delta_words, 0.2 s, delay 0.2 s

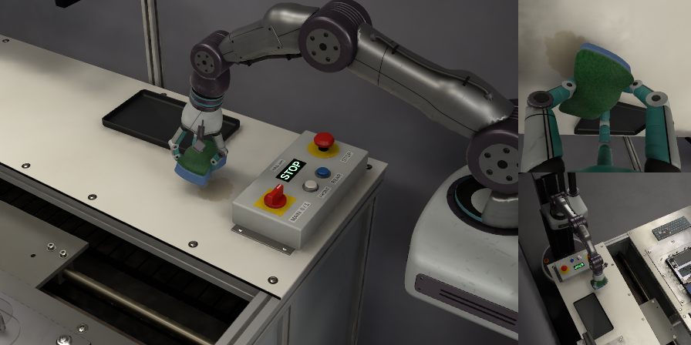R -114 776 1079, -20 97 11, -84 -23 50, 52, tips 0 -40 123, 25 14 123, -25 15 123. Camera 836, 1 60 80, 100 -1 0

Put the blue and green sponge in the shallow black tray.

R left 15 up 16 away 92 tipaway 10 ccw 2 tipleft 10 close 16t500507500i494497499m506497499
